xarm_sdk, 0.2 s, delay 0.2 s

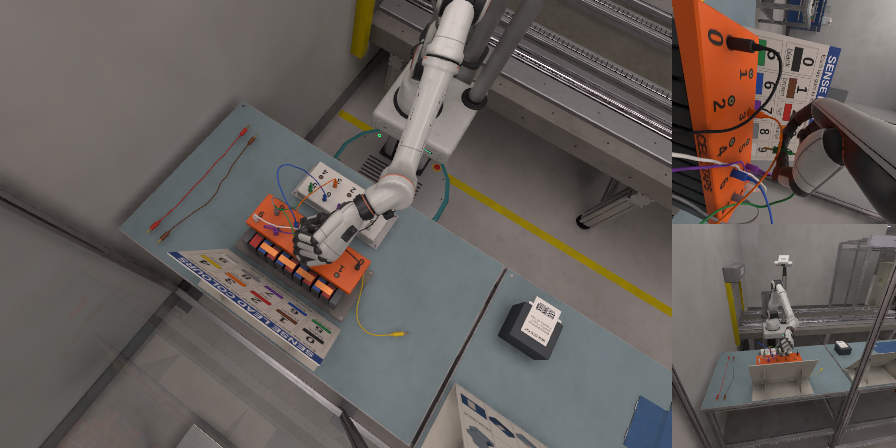R 723 -48 203, 27 -82 -50, 95 31 0, 0, tips 25 52 155, 31 78 157, 9 64 89, -15 62 79, -31 60 72. Base. Camera 943 160 1113, -32 -14 -94, -53 85 5
arm.set_servo_cartesian([723.3, -48.4, 203.4, 179.9, 60.2, 108.1])
arm.set_gripper_position(0)
arm.move_thumb(25.5, 51.8, 154.7)
arm.move_index(30.7, 77.9, 157.2)
arm.move_middle(9.2, 63.8, 88.7)
arm.move_ring(-14.7, 61.7, 78.8)
arm.move_little(-31.4, 60.0, 71.8)
base.move(0.0, 0.0, 0.0)

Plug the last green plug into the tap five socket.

arm.set_servo_cartesian([726.1, -50.1, 197.3, 179.7, 59.7, 108.3])
arm.move_thumb(25.3, 61.8, 149.8)
arm.move_index(27.8, 67.9, 151.2)
arm.move_middle(9.2, 64.8, 87.7)
arm.move_ring(-15.0, 62.2, 78.2)
arm.move_little(-30.7, 59.8, 71.8)
